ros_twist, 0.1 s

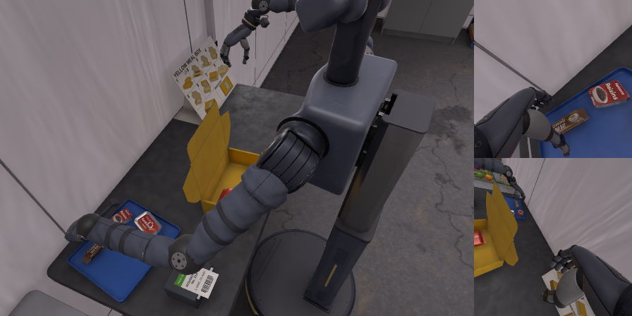R 501 -260 1151, -5 2 -100, 72 70 -2, 45, tips 15 17 124, 21 77 125, 4 77 125, -12 77 121, -28 79 109. L 624 489 832, 3 0 -100, -100 -5 -3, 86, tips 15 5 124, 21 -93 126, 4 -98 125, -13 -99 122, -27 -94 107. Base. Camera -77 636 1759, 38 -56 -73, -85 -53 -3

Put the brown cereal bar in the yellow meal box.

right_twist: {linear: {x: 0.000, y: 0.000, z: 0.000}, angular: {x: 0.00, y: 0.00, z: 0.00}}
right_gripper: {position: 0.045}
right_thumb: {thumb_x: 0.000, thumb_y: 0.000, thumb_z: 0.000}
right_index: {index_x: 0.000, index_y: 0.000, index_z: 0.000}
right_middle: {middle_x: 0.000, middle_y: 0.000, middle_z: 0.000}
right_ring: {ring_x: 0.000, ring_y: 0.000, ring_z: 0.000}
right_little: {little_x: 0.000, little_y: 0.000, little_z: 0.000}
left_twist: {linear: {x: -0.005, y: 0.001, z: -0.063}, angular: {x: 0.00, y: 0.00, z: 0.00}}
left_gripper: {position: 0.070}
left_thumb: {thumb_x: 0.000, thumb_y: 0.000, thumb_z: 0.000}
left_index: {index_x: 0.000, index_y: 0.057, index_z: -0.004}
left_middle: {middle_x: 0.000, middle_y: 0.053, middle_z: 0.002}
left_ring: {ring_x: 0.000, ring_y: 0.042, ring_z: 0.002}
left_little: {little_x: 0.000, little_y: 0.033, little_z: 0.000}
cmd_vel: {linear: {x: 0.000, y: 0.000}, angular: {z: 0.00}}
